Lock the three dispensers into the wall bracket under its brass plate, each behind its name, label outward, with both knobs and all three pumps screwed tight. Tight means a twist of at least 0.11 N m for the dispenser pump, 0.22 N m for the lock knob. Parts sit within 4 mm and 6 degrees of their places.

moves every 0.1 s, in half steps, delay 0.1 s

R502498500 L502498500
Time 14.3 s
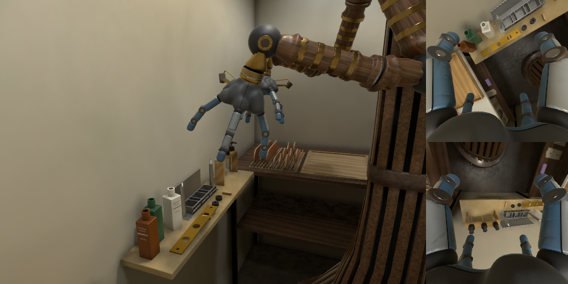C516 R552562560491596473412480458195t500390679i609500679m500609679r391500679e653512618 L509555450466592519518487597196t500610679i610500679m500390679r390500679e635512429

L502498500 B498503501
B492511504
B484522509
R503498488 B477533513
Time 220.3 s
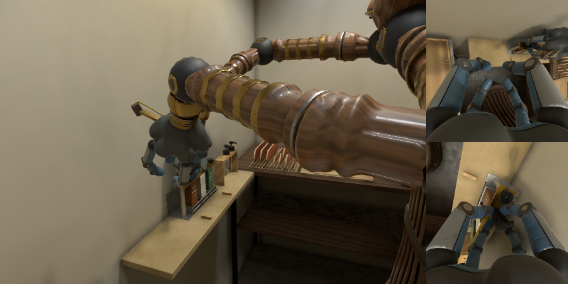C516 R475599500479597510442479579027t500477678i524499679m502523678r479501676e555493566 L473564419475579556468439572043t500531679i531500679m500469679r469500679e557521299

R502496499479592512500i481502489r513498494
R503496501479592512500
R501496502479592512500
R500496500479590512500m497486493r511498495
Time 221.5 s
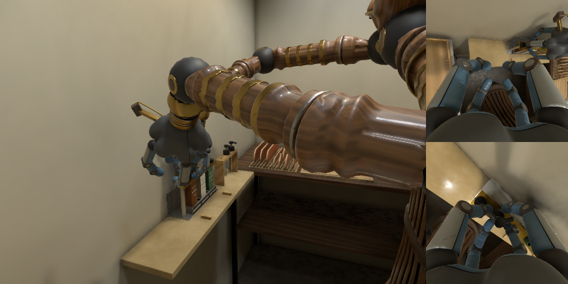C516 R474599500478597510540500591033t500473678i528499680m502526678r476501677e557501568 L473564419475579556468439572043t500531679i531500679m500469679r469500679e557521299

R503498501505476498500
R503498501515438493500r501500500
R504498500518414492500t500498500
R504498500520408491500t500499500i501500500
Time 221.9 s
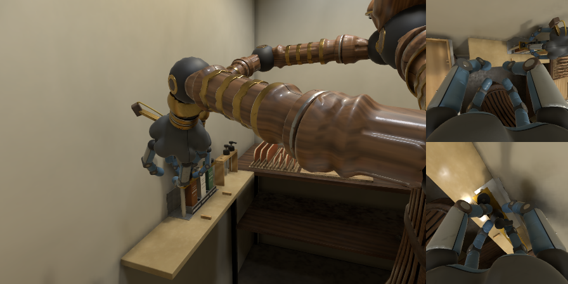C516 R474599500478597510502490600036t500472678i529499680m502528678r474501676e556498567 L473564419475579556468439572043t500531679i531500679m500469679r469500679e557521299

R503496501520408491500
R503498501520408491500
R503498503520410491500
R503498501522410490500
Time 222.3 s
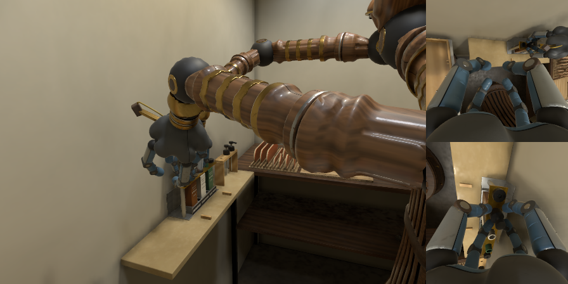C516 R474599500478597510443479580037t500471678i530499680m502528678r475501676e555494566 L473564419475579556468439572043t500531679i531500679m500469679r469500679e557521299

R503498501522408490500
R503498501520408491500t500501501i495500499m498499501r498499502
R504500498520408491500t500503501i494498500m498497501r500499503e493476485
R503500501520410491500t500504501r501499502
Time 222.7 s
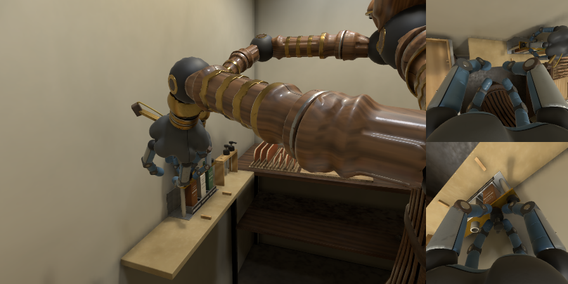C516 R474599500477597510403476511036t500472679i526500679m501527679r473500678e554487564 L473564419475579556468439572043t500531679i531500679m500469679r469500679e557522299

R503500501515436493500t500505500m499496500r504500501
R503500503507472497500t500504498i495500497m500495497r505500497
R503500501496520502500t500508496i488500494m500488494r512500494
R503498501485564507500t500511494i483500491m500483491r517500491
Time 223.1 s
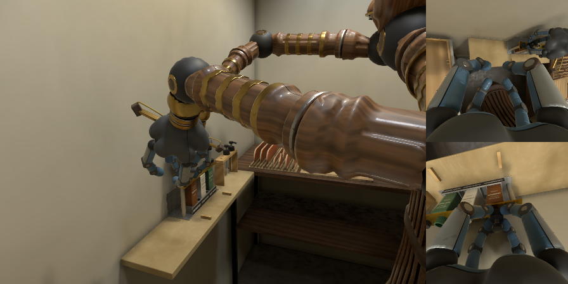C516 R474599500478597510403479488028t500476678i523500678m500524678r476500678e554486563 L473564419475579556468439572043t500531679i531500679m500469679r469500679e556522299

R503498501480588509500t500511494i483500491m500483491r517500491
R503498501478592510500t500511494i482501490
R503496501478592510500m499483491
R503496501479592512500
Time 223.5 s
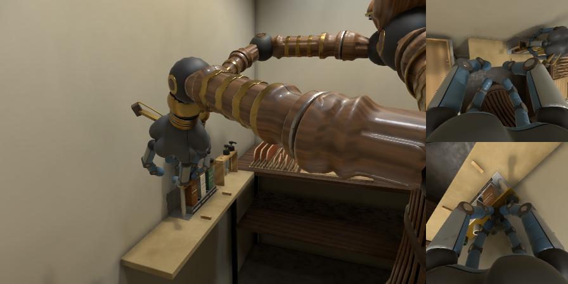C516 R475599500479597510420477555027t500477678i523499678m502523678r478501677e554489564 L473564419475579556468439572043t500531679i531500679m500469679r469500679e557522299

R502496499479592512500m498483491r514499493
R502496499479592512500
R502496499479592512500
R502496499479592512500t500508496i486501492m497488494r509499496
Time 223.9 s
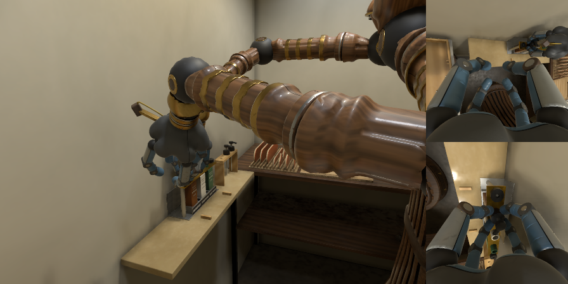C516 R475600500479597511469483594026t500477678i523499679m502523678r479501676e555492565 L473564419475579556468439572043t500531679i531500679m500469679r469500679e557522299

R502496499479590512500t500502499i495501498m499497499r502500500
R502496499479588512500t500499500i500500499m500501500r499500500
R503496501484562509500t500498500i501500499m500502500r499500500
Rt500498500i501501499m499502500r498500500
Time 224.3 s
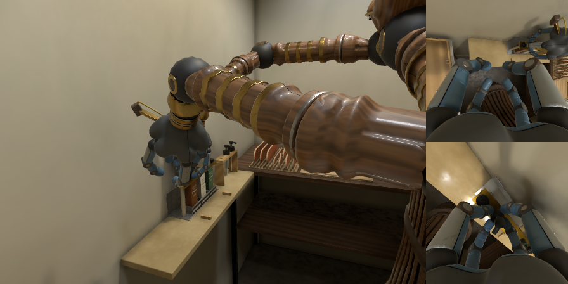C516 R474599500479597510538499593030t500475678i526498679m503524678r477501676e556497567 L473564419475579556468439572043t500531679i531500679m500469679r469500679e557522299

R503498501506476499500t500498500i501501499m499502500r498499500
R503498501515432495500t500497500i503501500m500504500r496499500
R503496501518412492500m500503500
R503496503520408491500r498500500
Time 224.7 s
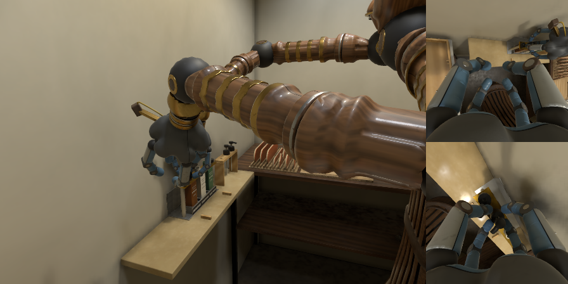C516 R474599500478597510498490599036t500472678i528499679m502528678r473501676e555494566 L473564419475579556468439572043t500531679i531500679m500469679r469500679e557522299

R503498501520408491500
R503498501522408490500t500499500i502500500m499502500r499500501
R504498500522408490500t500498501m498502501r498500502
R504498500520408491500r497500502
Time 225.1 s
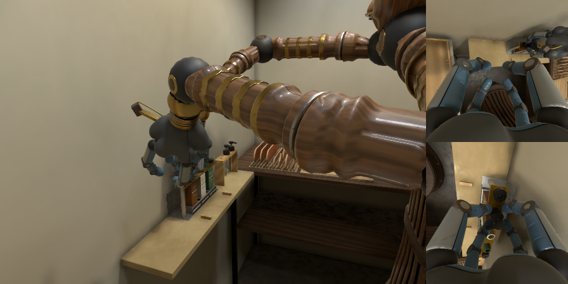C516 R474599500478597510434478571039t500471678i530499679m501529678r472501677e554489564 L473564419475579556468439572043t500531679i531500679m500469679r469500679e557522299

R503498501520408491500
R503500501520408491500t500504500i496500500m499497500r502499501
R502500499520410491500t500505500i496498501m500496501r504499501e489482481
R503500501520414491500t500506500i496499501m500495500r505500500
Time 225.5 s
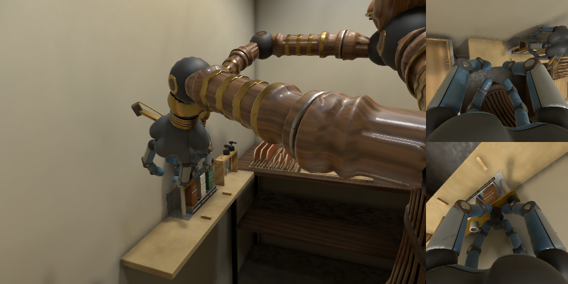C516 R474599500478597510403477508036t500473679i527500679m500528679r472500679e554485563 L473564419475579556468439572043t500531679i531500679m500469679r469500679e557521299

R503500501513442494500t500505500i496500500m500495500r506500500
Rt500504498i495500497m500495497r506500497
R503500501495530502500t500507496i489500494m500489494r511500494e502526505
R503500501484572507500t500508495i488500493m500487493r513500493
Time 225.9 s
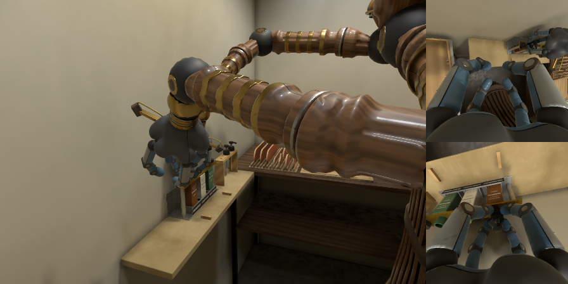C516 R474599500478597510403479484029t500476679i524500678m500525679r475500679e553483562 L473564419475579556468439572043t500531679i531500679m500469679r469500679e557521299

R503498501480590509500t500509495i487501493m500487493r513500493
R501496502480592509500t500511494i484501492m499484491r515500492
R503496501479592512500m499483491
R503496501479592512500i483501491r514499493
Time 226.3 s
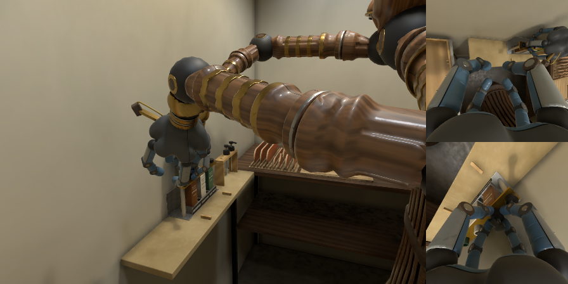C516 R475600500478597510422477558027t500477678i523500678m501524678r478501677e554489564 L473564419475579556468439572043t500531679i531500679m500469679r469500679e557522299

R503496501479592512500m498483491
R502496499479592512500
R502496499479592512500
R502496499479592512500i482502489r512498494
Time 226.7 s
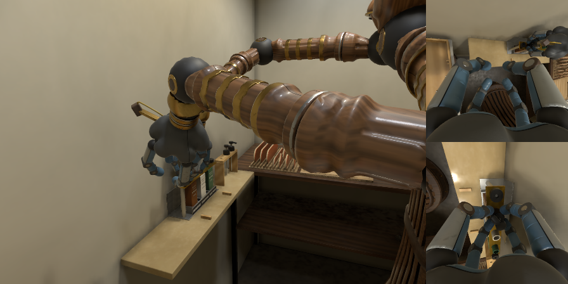C516 R475600500479597510472484595026t500477678i524499679m502523678r478501676e555492565 L473564419475579556468439572043t500531679i531500679m500469679r469500679e557522299

R502496499479590512500
R500496500479584512500t500508496i485502492m497488494r509499497e506532508
R501496502486554508500t500503498i495500497m499496498r503500499
R503494501494522505500t500499500i501500500m500501500r500501500
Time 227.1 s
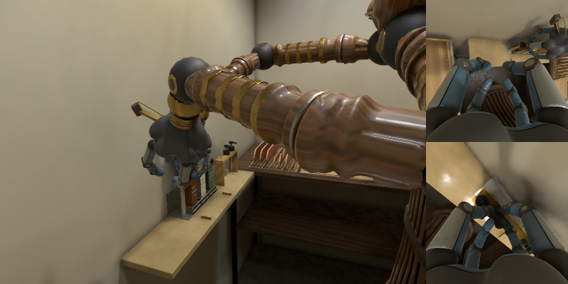C516 R475600500479597510538499592026t500477678i524499679m501523677r478500676e556498567 L473564419475579556468439572043t500531679i531500679m500469679r469500679e557522299

R503494501500506504500t500499500i501500500m501502501r499501500
Rt500498500i501500500m500502500r499500500
Rt500498500i502500500m500502500r498500500
Rt500497499i503500499m500504499r497500499
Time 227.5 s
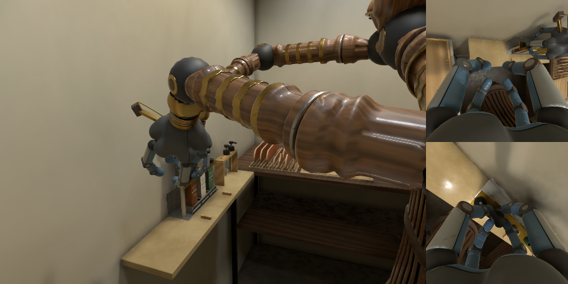C516 R474599500478597510541500591032t500474678i527499679m502526678r476501677e556498567 L473564419475579556468439572043t500531679i531500679m500469679r469500679e557522299

Rt500497500m500503500
R503500501500496500500m500502500r498500500
R503500501507468497500
R504498500515432493500r501500500
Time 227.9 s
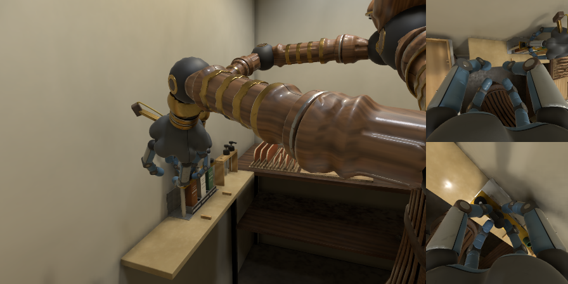C516 R474599500478597510531497595036t500472678i529499678m502528677r473501676e556497567 L473564419475579556468439572043t500531679i531500679m500469679r469500679e557522299

R504498498520412491500r502500500
R503498501522408490500
R503498501520408491500i501500500r501500500
R503498501520408491500
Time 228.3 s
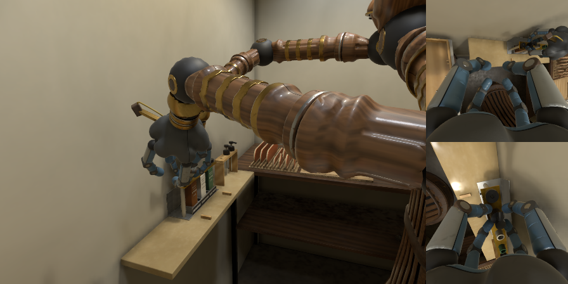C516 R474599499478597510463482591037t500472678i529499679m502528677r475501676e555492566 L473564419475579556468439572043t500531679i531500679m500469679r469500679e557522299

R503496503522408490500
R503496501520410491500
R503498501520410491500
R503500501522408490500t500502501i497500501m498499502r498499503
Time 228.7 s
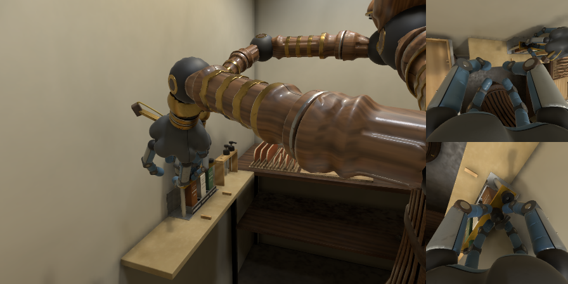C516 R474599500477597510417476551037t500472678i529501678m502528677r475501676e554489565 L473564419475579556468439572043t500531679i531500679m500469679r469500679e557522299

R504500498521408488500t500503501i497499501m498499502r499499503e492478482
R503500501519414489500t500504501i497499501m499497501r500499502
R501500502513442494500t500504500i496500500m500495500r504500500
Rt500503498i495500498m500495498r505500498
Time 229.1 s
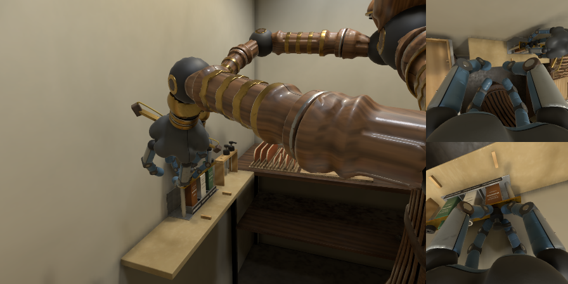C516 R474599500478597510404480482031t500475679i525500679m500526679r474500679e553484562 L473564419475579556468439572043t500531679i531500679m500469679r469500679e557522299

R503500501493530503500t500508496i488500494m500488494r512500495e500528504
R503500501484572507500t500510494i485500492m500484491r515500492
R503498503480590509500t500509496i488500494m499487494r513500494
R503498501480592509500t500510495i486501493m499485493r513500493
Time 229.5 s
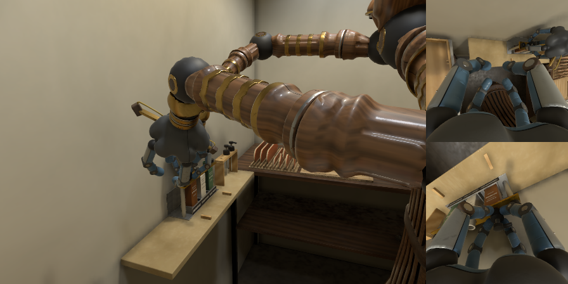C516 R474600500479597510406477526027t500477678i523500678m501524678r477500677e554488564 L473564419475579556468439572043t500531679i531500679m500469679r469500679e557521299

R502498499479592512500t500511495i484501492m498483492r515500493
R503498501479592512500t500511494i482501490m498482490r515499492
R503498501479592512500r514499493
R502498499479592512500
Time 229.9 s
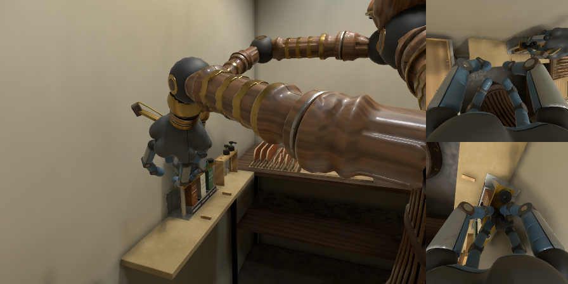C516 R475600500479597510448480583027t500477678i523499679m502523678r478501676e555492565 L473564419475579556468439572043t500531679i531500679m500469679r469500679e557521299

R502496499479592512500
R502496499479592512500t500507497i488501494m498490495r507499497
R500496500477590512500t500501500i497501499m499499500r501500500
R501496502479584512500t500499500i500500499m499501501r499500501
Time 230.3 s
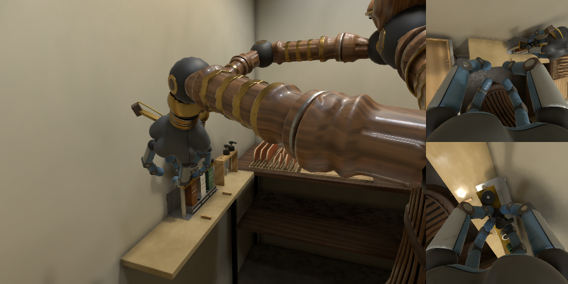C516 R474600500479597510516493598027t500476679i525499680m503523678r478501676e555496566 L473564419475579556468439572043t500531679i531500679m500469679r469500679e557521299

R503496501488556508500t500499499i501500499m499502500r499500500e504524505
R503498501497516503500t500498499i501500499m499502500r498500500
R503498501508466499500t500498499i502500499m500503499r498499499
R503496501517426494500t500497500i503500500m500504500r496499500
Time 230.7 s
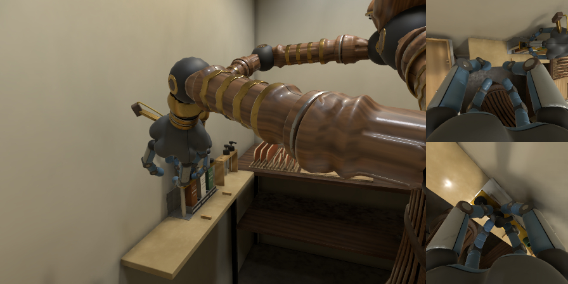C516 R474599500478597510529497596032t500474678i527499679m502526678r476501676e556498567 L473564419475579556468439572043t500531679i531500679m500469679r469500679e557522299

R504498500520410491500r496499500
R504498500520408491500r498500500
R503498501520408491500
R503498501520408491500t500498501i502501500m499501501r499500502
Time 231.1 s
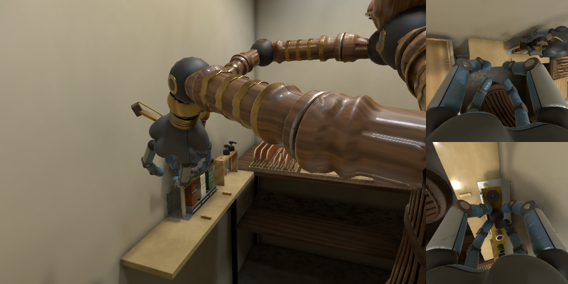C516 R474599500478597510460482590037t500472678i529499679m502529678r473500676e555493566 L473564419475579556468439572043t500531679i531500679m500469679r469500679e557522299

R503498503520408491500m499502501r498500502
R503498501522408490500
R503498501522408490500t500499500m499501500r499500501
R504498498520408491500t500505500i495499500m499495500r503500501e493476485
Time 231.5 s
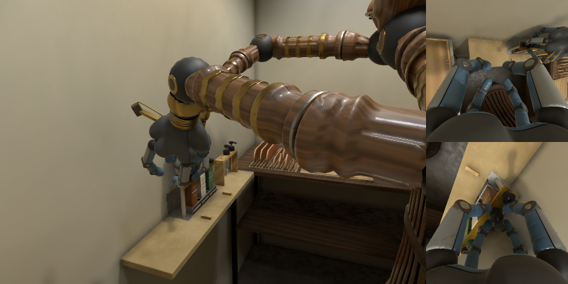C516 R474599500478597510411475539040t500470679i528502678m500529679r471500678e554488564 L473564419475579556468439572043t500531679i531500679m500469679r469500679e557522299

R504498498519408489500t500505500
R502500499519418489500t500505500m500495500r505500500
R501500502513450494500t500501500i500499500m500499500r502500500
R503502503502490499500t500504498i494500497m500493497r507500497
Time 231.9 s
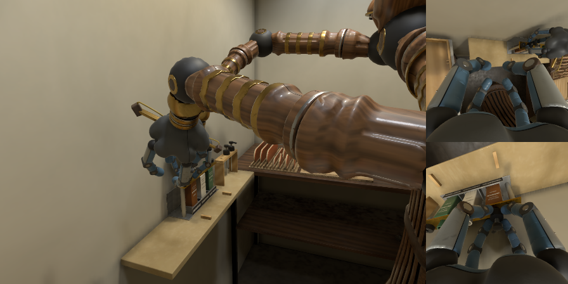C516 R474599500478597510404480482031t500475679i525500679m500526679r474500679e553484562 L473564419475579556468439572043t500531679i531500679m500469679r469500679e557522299

R503500503491538504500t500509495i487500493m500486493r514500493e500526504
R504498500482576508500
R503498501478592510500t500509496i487500494m499487493
R503498501480592509500t500510495i485500493m499485492r513500493
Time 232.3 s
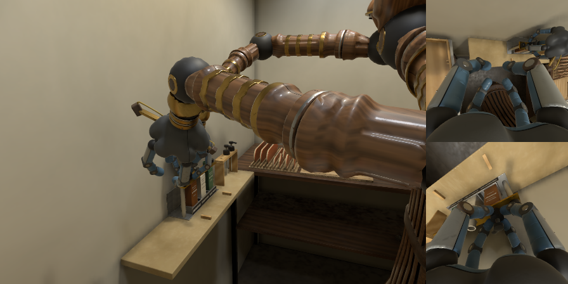C516 R474600500478597510407476529028t500476678i523500678m501524678r477501677e554488564 L473564419475579556468439572043t500531679i531500679m500469679r469500679e557522299

R502496499480592509500t500511494i483501491m498483490r515499492
R502496499479592512500m498483491r514499493
R503498501479592512500e504526509
R502496499479592512500r513499494
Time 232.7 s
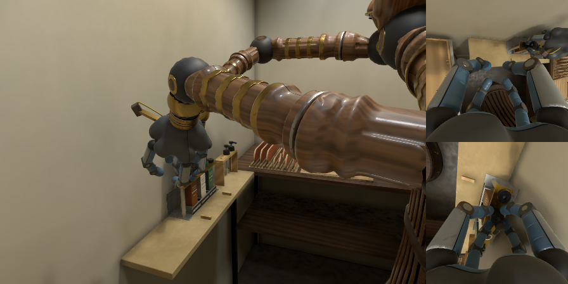C516 R475600500479597510451481585027t500476678i524500678m501523678r478501676e555492565 L473564419475579556468439572043t500531679i531500679m500469679r469500679e557522299

R502496499479592512500
R500496500479592512500i481501490r512499495
R500496500479590512500
R500498500482580513500t500507496i487501493m498490495r508499497
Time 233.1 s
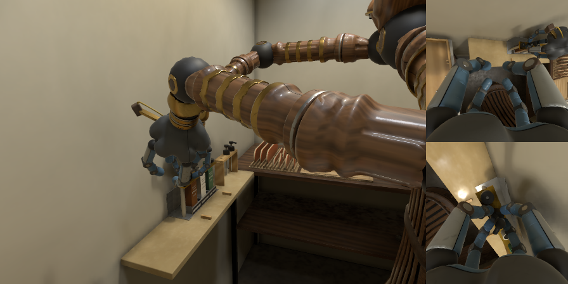C516 R475600500480597510519494598026t500476678i524500679m502522677r478501676e555497566 L473564419475579556468439572043t500531679i531500679m500469679r469500679e557522299

R502496499489548509500t500502499i497500498m500498499r502500499
R503494501495518504500t500499500i500500499m500501500r499500500
Rt500499500i501501499m499502500r499500500
Rt500498499i501500499m499502500r498499500
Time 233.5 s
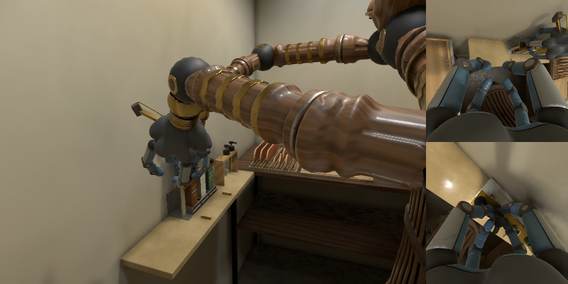C516 R474599500479597510541500591030t500475678i526499679m502524678r476501676e556498567 L473564419475579556468439572043t500531679i531500679m500469679r469500679e557522299

Rt500498500i502500500m499503500r498499500
Rt500497500i503500500m500503500r497499500
R503498501503488501500t500498500
R503498501511452495500
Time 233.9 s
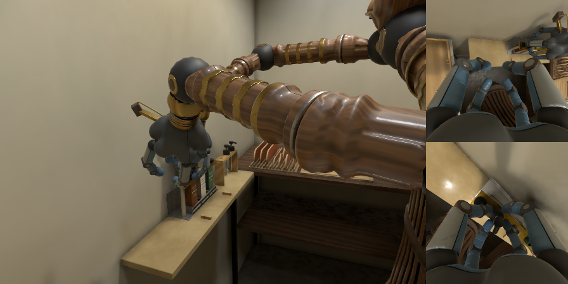C516 R474599500478597510538499593035t500473677i528500679m502527677r474501677e556498567 L473564419475579556468439572043t500531679i531500679m500469679r469500679e557522299

R503498501518420492500
R502498499520408491500r501500500
R504498500520408491500t500496502m498502501r496499502
R503498503520408491500t500502501i496500500m498498501r500499502
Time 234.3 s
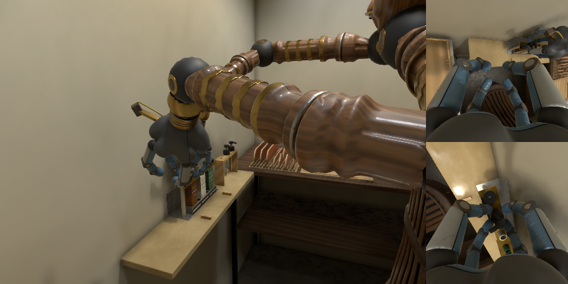C516 R474599500478597510473484595037t500471678i529500679m501528678r473500677e555493566 L473564419475579556468439572043t500531679i531500679m500469679r469500679e557522299

R503500501520408491500t500503501r501500502
R503500501518426492500t500504500i495500500m500496501r503500501e490484483
R503500501509460496500t500504500i496500500m500496500r505500500
R503500501498504501500t500502500i497500499m500498499r503500499
